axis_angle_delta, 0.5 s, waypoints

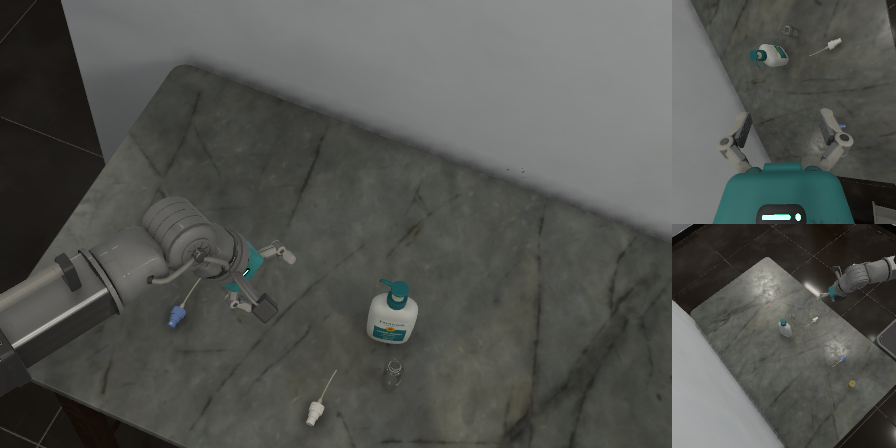R 702 -409 343, 33 -43 -84, -80 35 -49, 70. Camera 210 -633 1379, 50 15 -85, 38 -92 7

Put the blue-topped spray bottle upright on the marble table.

position: 1.1 -4.1 1.7; rotation: -0.68 0.19 0.71 18.4; gripper: 7.0
